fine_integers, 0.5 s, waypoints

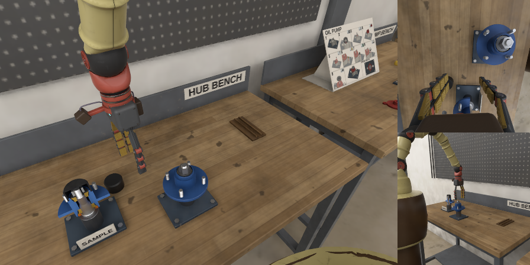R 576 186 155, 0 -1 -100, -95 -32 1, 82. Base. Camera 86 150 595, 75 -23 -62, -31 -95 -2
57640,18599,15484,25421,-18339,-2,8197,0,0,0

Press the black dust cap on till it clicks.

63345,27069,7736,28187,-13778,-21,8198,-9,-6,-1
